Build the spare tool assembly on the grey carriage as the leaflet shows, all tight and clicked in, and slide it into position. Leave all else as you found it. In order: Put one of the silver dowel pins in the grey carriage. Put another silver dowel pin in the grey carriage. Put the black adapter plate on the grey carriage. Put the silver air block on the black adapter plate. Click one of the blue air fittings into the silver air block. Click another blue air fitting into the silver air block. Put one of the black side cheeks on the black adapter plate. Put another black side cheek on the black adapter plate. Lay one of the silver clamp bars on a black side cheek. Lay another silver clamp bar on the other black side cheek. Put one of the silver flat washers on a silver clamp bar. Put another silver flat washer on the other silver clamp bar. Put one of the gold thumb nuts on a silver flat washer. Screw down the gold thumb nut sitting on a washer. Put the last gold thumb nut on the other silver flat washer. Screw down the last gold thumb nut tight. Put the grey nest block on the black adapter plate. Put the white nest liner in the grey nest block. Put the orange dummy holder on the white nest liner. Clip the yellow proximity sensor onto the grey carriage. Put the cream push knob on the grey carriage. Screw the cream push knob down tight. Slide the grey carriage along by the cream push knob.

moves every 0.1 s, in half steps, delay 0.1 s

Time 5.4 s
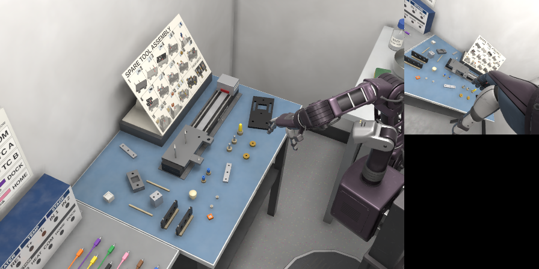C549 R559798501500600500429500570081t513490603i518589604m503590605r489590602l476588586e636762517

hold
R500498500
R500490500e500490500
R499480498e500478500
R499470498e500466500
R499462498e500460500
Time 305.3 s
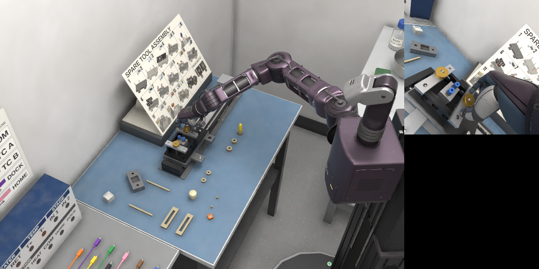C549 R481853562499600500408499538022t512515604i513563605m505537560r491534553l481534547e564789574

Rr500500502
Rr500500501l500500501
R502494499m500500501
R502488499
R501474497l501499502
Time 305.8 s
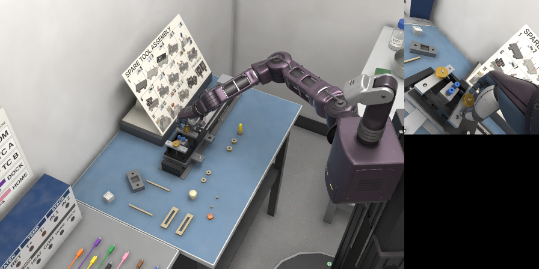C549 R481853562499600500408500538021t512515604i513562605m505536562r491534555l481534548e565789574

R503462497
R503468497l501500501
R503484497
hold
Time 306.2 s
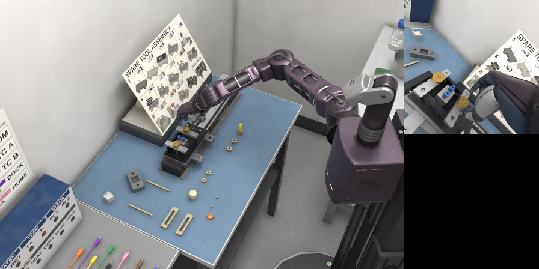C549 R481847562499600500408499538021t512515604i513562605m505536563r492534555l482533550e566787575

hold
Rl500499500
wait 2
R502486499
R502472499
R501466497
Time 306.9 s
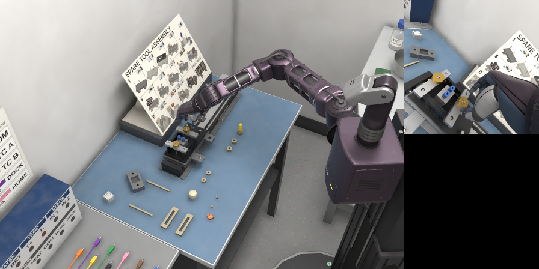C549 R481846562499600500408499538021t512515604i513562605m505536563r492534555l482532550e566786575

R501470497
R501480497
hold
hold
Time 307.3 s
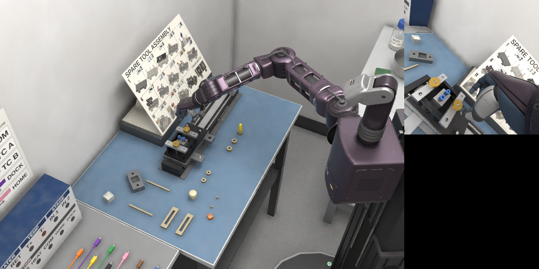C549 R481841562499600500408499538021t512515604i513562605m505536563r492534555l482532550e566785576

hold
R501500497 B503498503
B511491512
B524482526
B536474538
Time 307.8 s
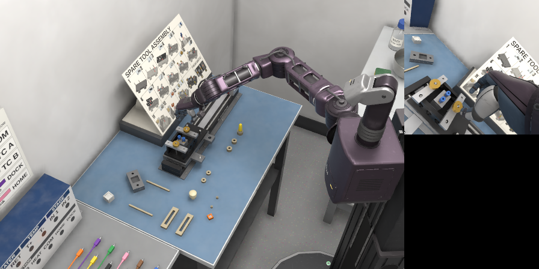C549 R478840560499600500407499536021t512515604i513562605m505536563r492534555l482532550e558785577

B545468547
B549465552
B550464553
B546467549
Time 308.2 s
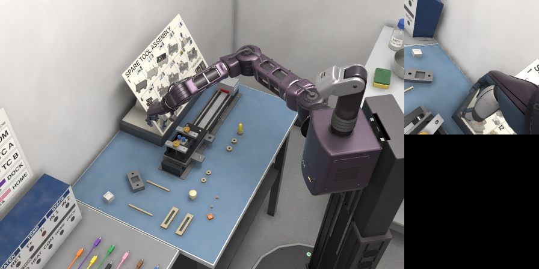C549 R446841553500600500403500523021t512515604i513562605m505536563r492534555l482532550e523785579

B537473540
B527481529
B514490515
hold
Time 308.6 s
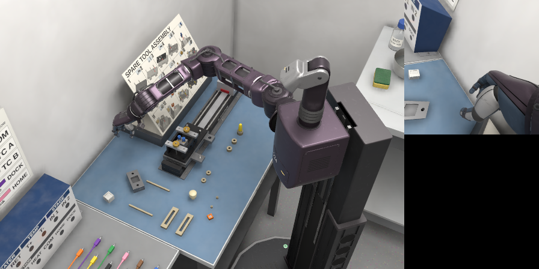C549 R423842543500600500401500513021t512515604i513562605m505536563r492534555l482532550e502785578

hold
hold
hold
hold
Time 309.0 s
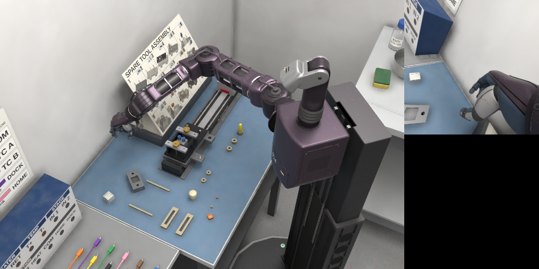C549 R424840543499600500401499513021t512515604i513562605m505536563r492534555l482532550e502785578

hold
hold
hold
Ri500501500
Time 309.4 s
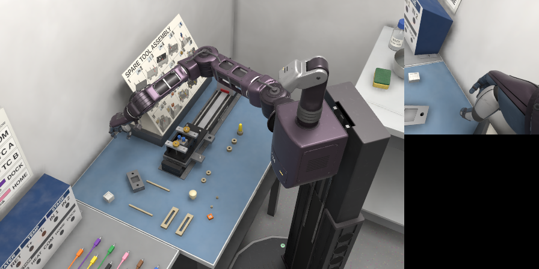C549 R423841543499600500401499513021t512515604i513562605m505536563r492534555l482532550e502785578

Rt500497501i500506501m499500505
Rt500488501i503515501m499504521
Rt501479500i505519500m499524538
Rt501478498i506517498m500545535
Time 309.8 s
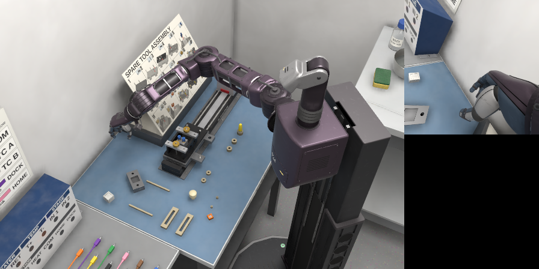C549 R423841543499600500401499513041t512505606i515576607m504540585r492534555l482532550e502785578

Ri505513498m499544521
Rm502532505
Rm501515500
hold
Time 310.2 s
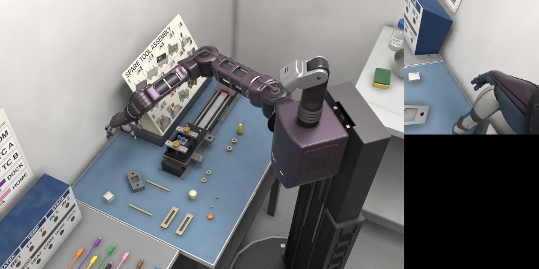C549 R423841543499600500401499513081t513490603i520589604m504585606r492534555l482532550e502785578

hold
hold
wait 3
R507522489500522500500t500511501i500491501m500493500
R512548478500544500500t500516501i500486501m500488500
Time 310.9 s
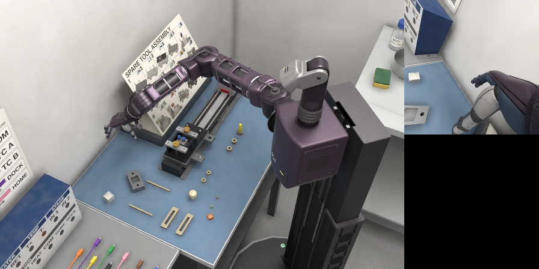C549 R424844542500600500402500522077t513495604i520584605m505585605r492534555l482532550e501786578

R514570468500560500500t500515501i500487500m500488500
R516576466500566500500t500512500i500489500m500488500
R518580466500570500500i500488500m500488500e456542435
R518580468500572500500t500507500i500494500m500489500e455532427
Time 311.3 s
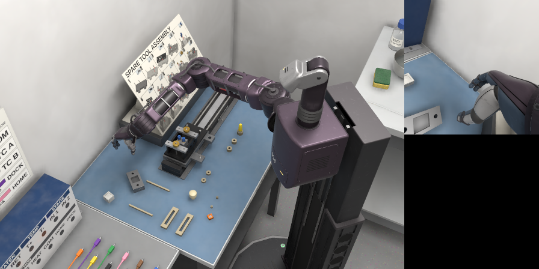C549 R427857537500600499419500558049t513509605i520570605m505572605r492534555l482532550e494793568

R517576470502568500500t500505500i500495500m500495500e454522419
R517568470502562500500t500503500m500499500e460516420
R513556474502552500500t500513498i499492499m500495499r500500499l500501499e469514427
R510542481500540502500t500505499i500497499m500496499r500499500l500501500e477512440
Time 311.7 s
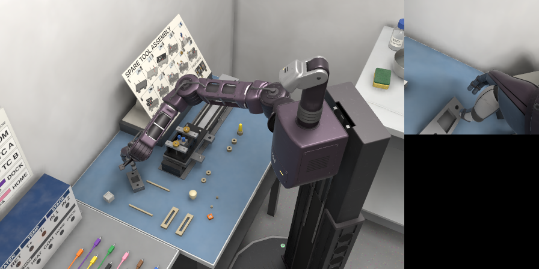C549 R429873531500600500454500589032t513519604i520562605m505564605r492534555l482533549e486797552

R507522489500524500500t500498500i500501500m500499500
Rr500500501l500500501
R504500500
hold
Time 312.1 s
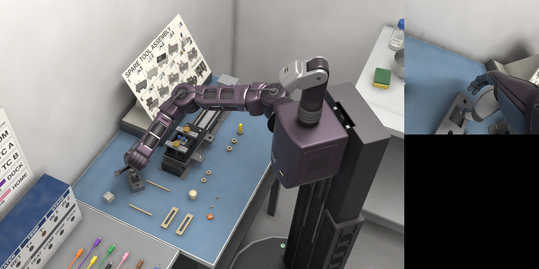C549 R430875530500600500460500592037t513514604i520565605m505564605r492534556l482533550e484798547

hold
hold
R502508500
R502518502500498502500e497502492
R502520502e497500492
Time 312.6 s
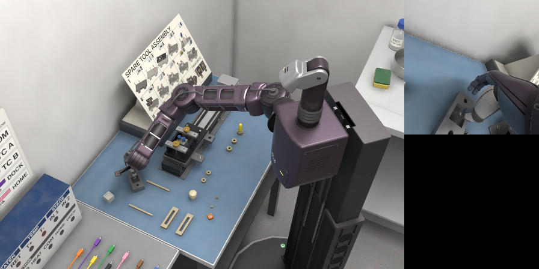C549 R430877530500600500460500591038t513514604i520565605m505564605r492534556l482533550e484799547

R500512500e497498492
R502508498e497500492
R502506498e497496492
hold
